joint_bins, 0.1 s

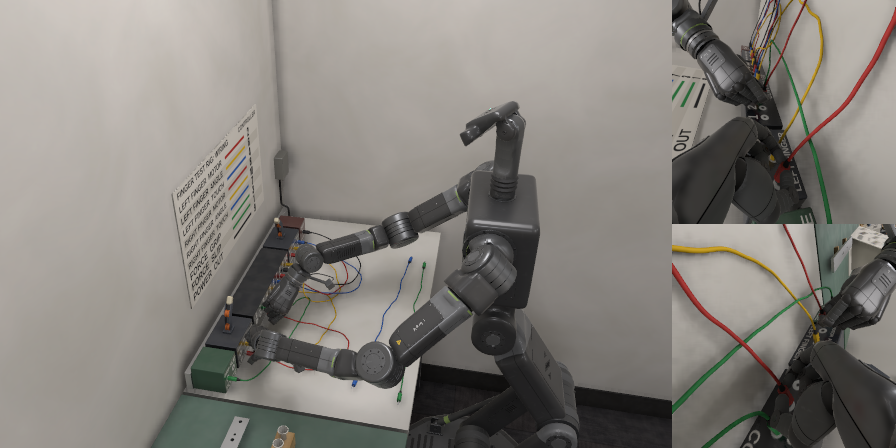R joints 50 4 -53 54 46 -45 -72, 629 15 38, 62 -14 -78, 0 98 -18, 2, tips 18 34 106, 18 58 108, 6 45 62, -10 44 56, -23 42 51. L joints 46 30 -48 57 94 -44 -109, 629 192 37, 61 -5 -79, 1 100 -6, 3, tips 19 -34 106, 18 -58 108, 6 -46 62, -10 -43 55, -22 -42 50. Torso joints 364. Base. Camera 80 1436 1296, 20 -83 -53, -97 -22 -1

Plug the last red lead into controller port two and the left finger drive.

132 124 129 118 135 126 121 0 128 128 128 128 128 128 128 128 128 128 128 128 128 128 128 134 123 128 116 131 118 123 0 128 128 128 128 128 128 128 128 128 128 128 128 128 128 128 128 128 128 128
